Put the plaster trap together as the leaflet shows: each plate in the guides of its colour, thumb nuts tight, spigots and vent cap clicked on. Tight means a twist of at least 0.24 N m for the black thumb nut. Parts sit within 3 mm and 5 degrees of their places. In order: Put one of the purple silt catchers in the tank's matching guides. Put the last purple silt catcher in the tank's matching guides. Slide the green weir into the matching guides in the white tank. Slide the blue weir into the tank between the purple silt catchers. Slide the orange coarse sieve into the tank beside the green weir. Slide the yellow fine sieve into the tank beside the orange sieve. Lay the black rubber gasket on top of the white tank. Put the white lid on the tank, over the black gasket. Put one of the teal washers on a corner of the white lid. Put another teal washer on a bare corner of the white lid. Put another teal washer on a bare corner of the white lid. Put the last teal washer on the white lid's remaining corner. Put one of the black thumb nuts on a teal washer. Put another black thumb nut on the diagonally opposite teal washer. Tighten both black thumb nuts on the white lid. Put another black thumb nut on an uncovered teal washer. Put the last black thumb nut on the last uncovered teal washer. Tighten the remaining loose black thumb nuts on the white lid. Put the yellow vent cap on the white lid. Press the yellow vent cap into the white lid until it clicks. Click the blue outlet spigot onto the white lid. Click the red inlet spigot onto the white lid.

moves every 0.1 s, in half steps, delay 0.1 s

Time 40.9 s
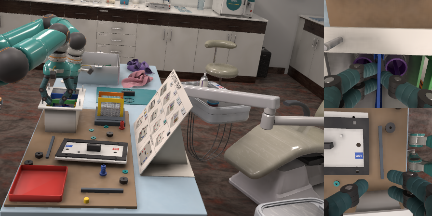C522 R418630576496600501401496490024t500479645i512520647m488520646e406580502 L417651646490599503506504400000t500510645i512493646m488494647e382591707

hold
Lt500491496i500506498m500507497
Lt500497499i500502499m500502499
L502500500t500501500i500499500m500499500
Lt500502500i500498500m500498500
Lt500503500i500497500m500497500
L500500500t500503500i500497500m500497500
hold
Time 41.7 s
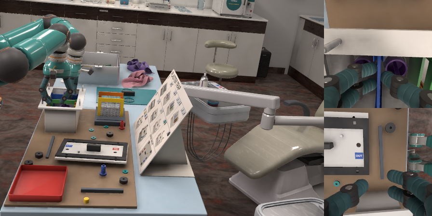C522 R419630576496600501401496490024t500479645i512520647m488520646e406580502 L417652646491600503506504400005t500513645i512490646m488491647e382592707

Lt500501500i500498500m500496500
L500496500i500498500
L502480498
L504456498
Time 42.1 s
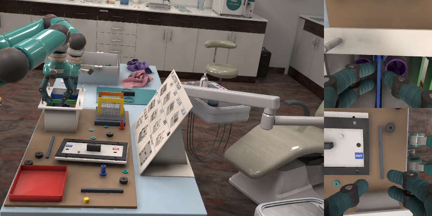C522 R419630576496600501401496490024t500479645i512520647m488520646e406580502 L418650646491600503506504400009t500514645i512488646m488487647e382591707

L508430498
L516416503t500501500i500499500m500499500
L543440518498500498500e501478488
L574474536498498496500t500503500i500497500m500497499
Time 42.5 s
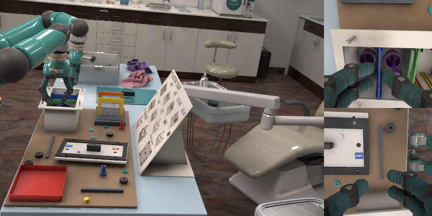C522 R418630576496600501401496490024t500479645i512520647m488520646e406580502 L421636646491600503506503400010t500514645i512487646m488487647e382587705

L589508547498496494500
L595526551498496494500t500504500i500496500m500496500
L595532551498498494500
L593532551498498492500t500503500i500496500m500497500
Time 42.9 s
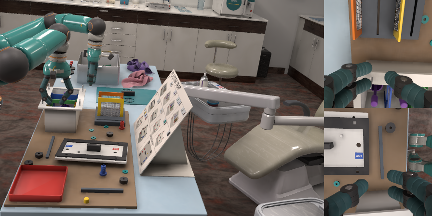C522 R419630576496600501401496490024t500479645i512520647m488520646e406580502 L440638657494600501509502400017t500518645i512484646m488483646e385589703

L591532549498496492500m500498500
L584528547500496492500e528514474
L568524538500498494500
L549516527
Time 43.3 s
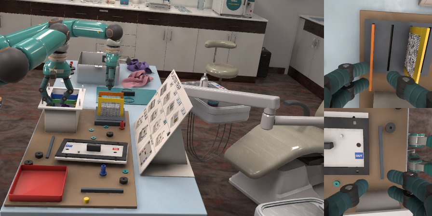C522 R419630576496600501401496490024t500479645i512520647m488520646e407580502 L460644667499600500511500401022t500520645i512481646m488481646e392594697

L527510514500500496500
hold
hold
hold
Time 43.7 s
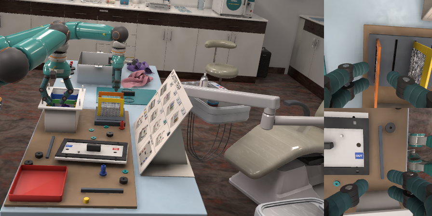C522 R419630576496600501401496490024t500479645i512520647m488520646e406580502 L464646669500600500511500401022t500520645i512481646m488481646e394595695

L500514500
L502528500
L502534502500502500500
L500530500t500496500i500504500m500504500
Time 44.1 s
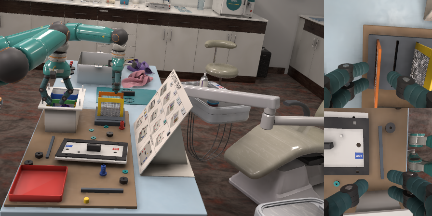C522 R419630576496600501401496490024t500479645i512520647m488520646e406580502 L464649669500600500511500401022t500520645i512481646m488481646e394597696

L498518500
Lt500495500i500504500m500504500
Lt500495500i500504500m500504500
Lt500496500i500504500m500504500
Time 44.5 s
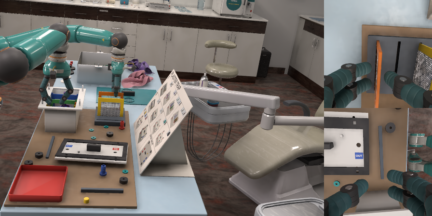C522 R418630576496600501401496490024t500479645i512520647m488520646e406580502 L464653669501600500510500400014t500516645i512484646m488485646e394598697

Lt500496500i500504500m500504500
Lt500496500i500504500m500505500
Lt500496500i500504500m500505500
Lt500496500i500504500m500505500
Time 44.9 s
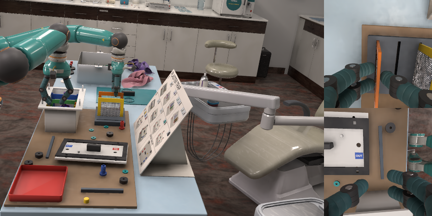C522 R419630576496600501401496490024t500479645i512520647m488520646e406580502 L464653669500600500510500400004t500511645i512489646m488490646e394598697

Lt500498500i500505500m500502500
L500496500t500501500i500505500m500499500
L500478500t500497499i500501499m500503499
L500452498t500491496i500504497m500507497
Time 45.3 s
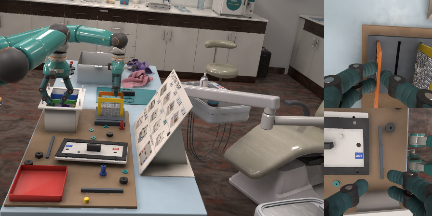C522 R419630576496600501401496490024t500479645i512520647m488520646e406580502 L464652669500600500510500400002t500511646i512492647m488491647e394598697

L500422498t500486494i500507496m500510496
L498402498t500486493i500509496m500510495
L491392489
L477398477t500488494
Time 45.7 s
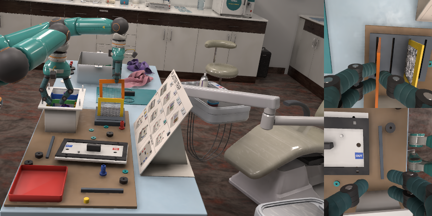C522 R419630576496600501401496490024t500479645i512520647m488520646e406580502 L463634669501600500510500401000t500508645i512492646m488492646e394592694

L457426451m500510496
L436456430
L424478420e475472515
L421484417
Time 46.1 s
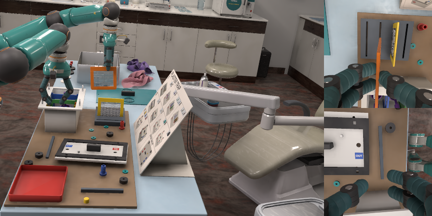C522 R419630576496600501401496490024t500479645i512520647m488520646e406580502 L453620657501600500510500400000t500508645i512492646m488492646e391584693

L421486413
L421486413
L421484413
L421486415
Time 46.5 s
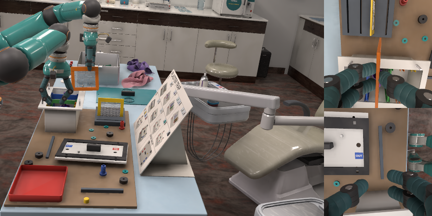C522 R419630576496600501401496490024t500479645i512520647m488520646e406580502 L435617639501600500510500400000t500508645i512492646m488492646e388579694

L426492420
L434502426500498502500
L460524456e505492484
L487540485
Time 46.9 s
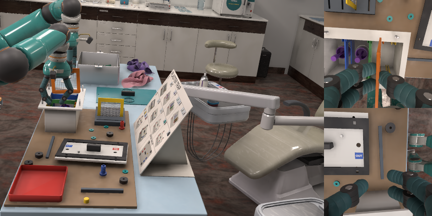C522 R418630576496600501401496490024t500479645i512520647m488520646e406580502 L420616623501600500511500401000t500508645i512492646m488492646e388575689

L500530500
L502512502
hold
hold
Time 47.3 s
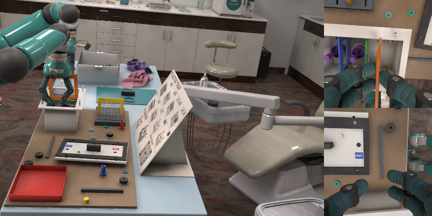C522 R419630576496600501401496490024t500479645i512520647m488520646e406580502 L420622622500600500511500401000t500508645i512492646m488492646e389576689

L500508498504504506500
L500518496507506512500
L502524496505504510500
L502526498504502506500
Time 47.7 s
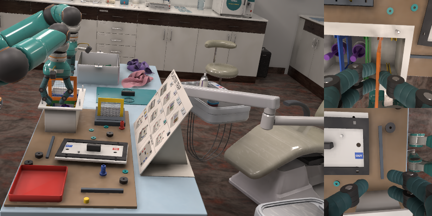C522 R419630576496600501401496490024t500479645i512520647m488520646e406580502 L419624622495600503508504400000t500508645i512492646m488492646e390577687

L500528500
L500530500
L500542500
L500554500
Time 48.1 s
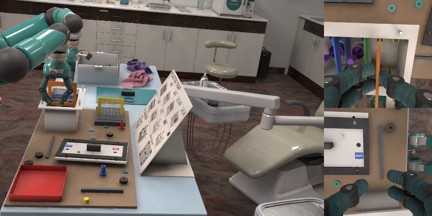C522 R418630576496600501401496490024t500479645i512520647m488520646e406580502 L419632622493600504507505400000t500508645i512492646m488492646e393581687

L502564500
L502566500e508522506
L500558500
L500548500
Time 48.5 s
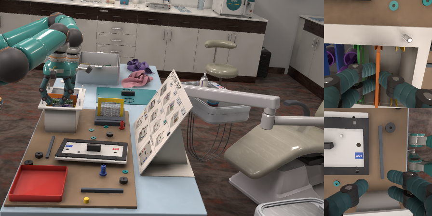C522 R418630576496600501401496490024t500479645i512520647m488520646e406579502 L420645622493600504507505400000t500508645i512491646m488492646e395586688

L502538500
L502528498
hold
L502504498
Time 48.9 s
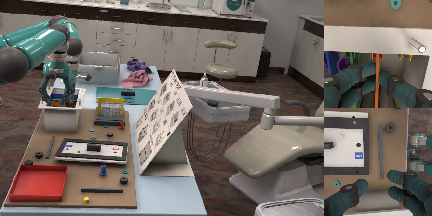C522 R418630576496600501401496490024t500479645i512520647m488520646e406579502 L419652622493600504507505400000t500508645i512491646m488492647e396589689

hold
hold
R503498478500500498500 Lt500495498i500505498m500506498
R505494452 L502496498t500501500i500501500m500501500
R506492428 L502474498t500501500i500498500m500498500
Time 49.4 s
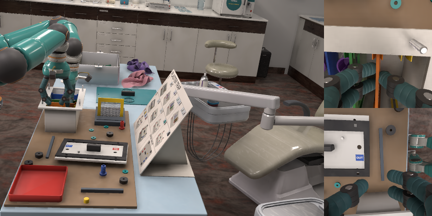C522 R419630573497600501401497489024t500479645i512520647m488520646e406580501 L419652622493600504507505400000t500508645i512491646m488492647e396589689

R507492416 L508452498t500502500i500497500m500497500
R506492424498500498500 L530442510500500498500t500503499i500496499m500496499
R503494440 L553448527498498498500t500500499i500501500m500501500
R502498470 L578476546496498496500t500506500i500496500m500496500
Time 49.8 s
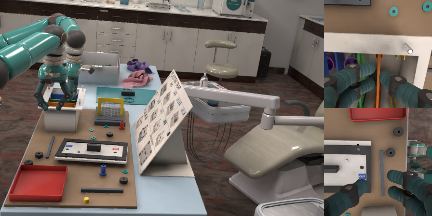C522 R420628556498600501401498490024t500479645i512520647m488520646e398582488 L424642623494600504508504400005t500511645i512488646m488488647e395586688

R502500492 L597504560498498496500t500506501m500496500e504514504
Re496494502 L604516566498498496500t500507501i500495500m500494500e510518503
L603516564498498494500e510520497
L601516562498498494500t500504500i500496500m500496500e515522489
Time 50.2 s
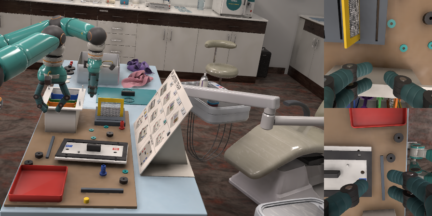C522 R420628554498600500401498490024t500479645i512520647m488520646e396582485 L445642636496600502510502400015t500517645i512484646m488484647e395589689

L595514555498498494500
L578514546498498496500
R500500500 L556510533498500496500
L529506518500500496500
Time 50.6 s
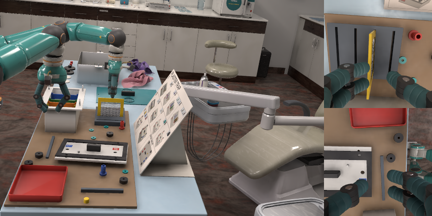C522 R420628554498600500401498490024t500479645i512520647m488520646e396582485 L465645647499600500511500401021t500520645i512481646m488481647e400594684

hold
hold
hold
L502512504500502500500
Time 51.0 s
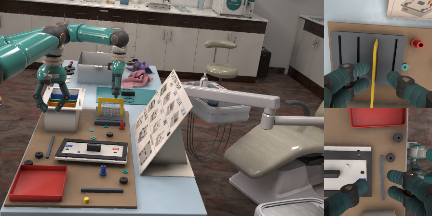C522 R420628554498600500401498490024t500479645i512520647m488520646e396582485 L466646648500600500511500401022t500520645i512481646m488481647e400594684

L501526510
L501532510500502500500
L502530504t500496500i500503500m500504500
L500518500t500495500i500504500m500505500
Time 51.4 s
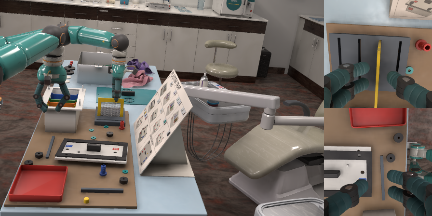C522 R420628554498600500401498490024t500479645i512520647m488520646e396582485 L466651650500600500510500400022t500520645i512481646m488481647e400597685

Li500504500m500505500
L500500500t500495500i500504500m500505500
Lt500495500i500504500m500505500
Li500504500m500505500
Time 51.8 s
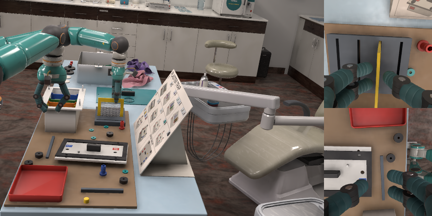C522 R420628554498600500401498490024t500479645i512520647m488520646e396582485 L466652649500600500509500400011t500514645i512486646m488487647e400598686

Lt500495500i500504500m500505500
Lt500495500i500504500m500506500
Li500504500m500506500
Lt500501500i500505500m500501499
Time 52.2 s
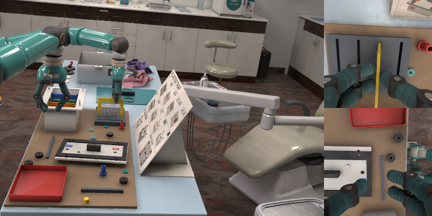C522 R420628554498600500401498490024t500479645i512520647m488520646e396582485 L466652649500600500509500400001t500509646i512490647m488491648e400598686

L500498500i500505500
L500480500t500495498i500501499m500505498
L500454500t500489496i500503498m500508498
L498426498t500484493i500506496m500512496
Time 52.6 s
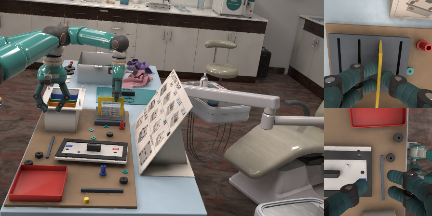C522 R420628554498600500401498490024t500479645i512520647m488520646e396582485 L466648650500600500509500400000t500510646i512492647m488493647e400596685

L494408496i500509496m500512495
L483400487
L465404474
L444424459e478454503
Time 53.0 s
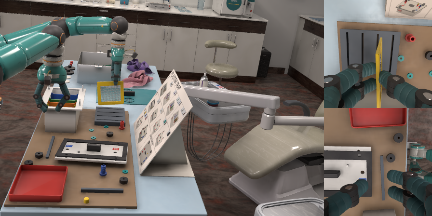C522 R420628554498600500401498490024t500479645i512520647m488520646e396582485 L462627647500600500510500400000t500508645i512491646m488493647e398587682

L427446446m500512494e475462513
L417468437e477470515
L414480433
L412486431
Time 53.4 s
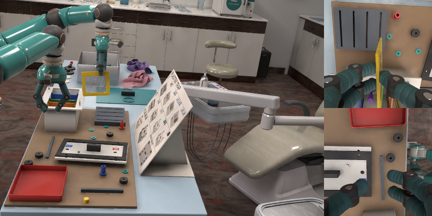C522 R420628554498600500401498490024t500479645i512520647m488520646e396582485 L447620636501600500510500400000t500508645i512491646m488493647e394581684

L412486433
L416486433
L421488439500498502500
L437490450
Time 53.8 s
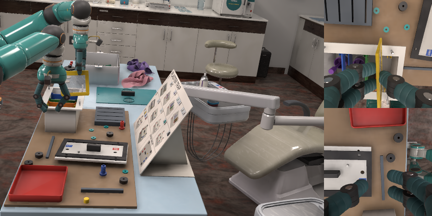C522 R420628554498600500401498490024t500479645i512520647m488520646e396582485 L429616621501600500510500400000t500508645i512491646m488493647e391576684

L454492463e493480488
L477496481
hold
hold
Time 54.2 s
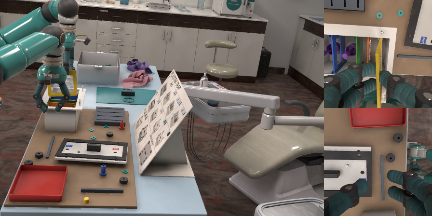C522 R420628554498600500401498490024t500479645i512520647m488520646e396582485 L420615615500600500511500401000t500508645i512491646m488493647e390572682

hold
hold
L500518498504504504500
L502538496508510508500
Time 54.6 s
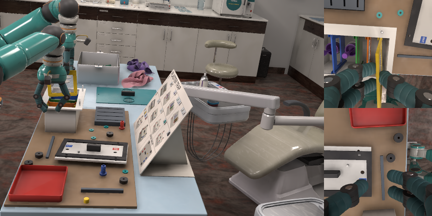C522 R420628554498600500401498490024t500479645i512520647m488520646e396582485 L420615615500600500510500401000t500508645i512491646m488493647e390572682

L504546494507512510500
L504542496505510510500
L502538498
L500534500
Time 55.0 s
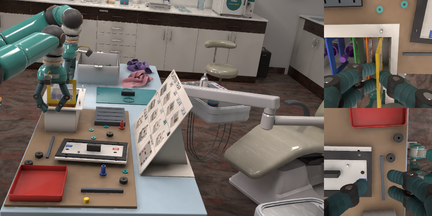C522 R420628554498600500401498490024t500479645i512520647m488520646e396582485 L421625614493600506502506400000t500508645i512491646m488493647e394576679

L500538500
L502546500
L502560500
L500572500
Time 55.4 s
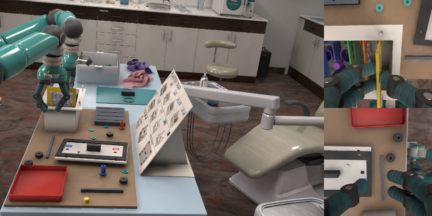C522 R420628554498600500401498490024t500479645i512520647m488520646e396582485 L421634614493600506502506400000t500508645i512491646m488493647e396580680

L500572500e510522501
L502560500e508518500
L502544498500500498500
L502532498
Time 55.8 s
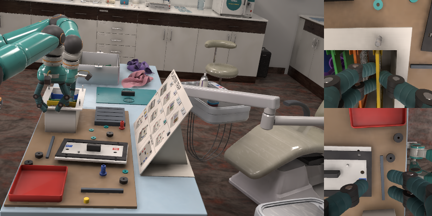C522 R420628554498600500401498490024t500479645i512520647m488520646e396582485 L421648614493600506502506400000t500508645i512491646m488493647e398586681

L502518500t500488495m500513494
L502506500
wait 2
Lt500494497i500505498m500507497
Lt500500499i500501500m500501500
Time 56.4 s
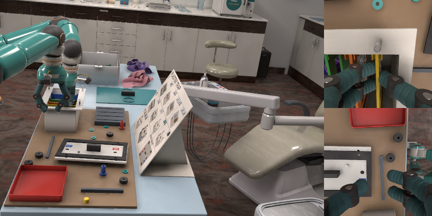C522 R420628554498600500401498490024t500479645i512520647m488520646e396582485 L421651614493600506502506400000t500508645i512491647m488492647e399588681

Lt500502500i500499500m500499500
Lt500503500i500497500m500497500
Lt500504500i500496499m500496499
L502502496t500506501i500495500m500494500
Lt500508501i500498500m500496500
Lt500509501
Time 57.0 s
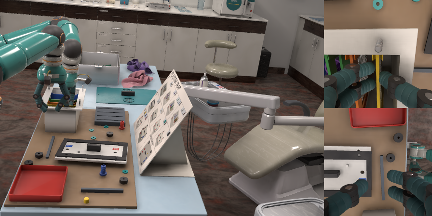C522 R420628554498600500401498490024t500479645i512520647m488520646e396582485 L421651615493600505502506400004t500509644i512487646m488489647e399588681

Lt500509501
Lt500510502m500499500
L502490494t500511503
L504470492t500512503
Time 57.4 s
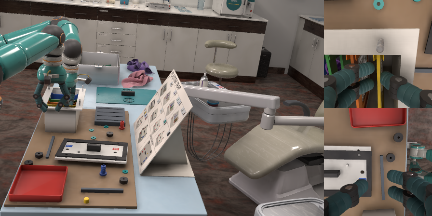C522 R420628554498600500401498490024t500479645i512520647m488520646e396582485 L421651615493600506502506400006t500510644i512488646m488488646e399588682

L504464492t500511503
L500478494
hold
Lt500501501
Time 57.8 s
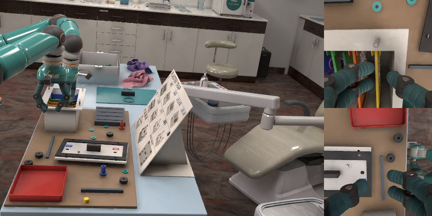C522 R420628554498600500401498490024t500479645i512520647m488520646e396582485 L421646613493600506502506400017t500521646i512487646m488487647e399586680

Lt500497500
Lt500495500
Lt500495499
L500502502t500496499
Lt500497499
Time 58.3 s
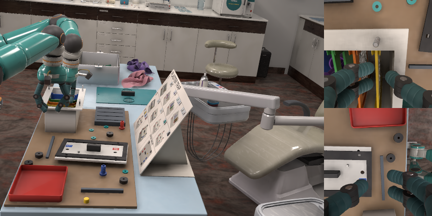C522 R420628554498600500401498490024t500479645i512520647m488520646e396582485 L421646614493600506502506400013t500517647i512487646m488487647e399586680

hold
hold
Rt500497501i500503501m500503501
Rt500484505i500516504m500515505
Rt500469505i500535504m500530504
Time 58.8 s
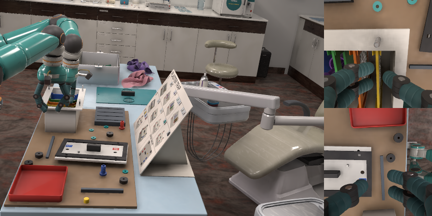C522 R420628554498600500401498490031t500475647i512523648m488524648e396582485 L421646614493600506502506400011t500515646i512487646m488487647e399586681

Rt500456501i500542501m500545501
Rt500461496i500539496m500537497
Ri500525495m500527495
Rt500488496
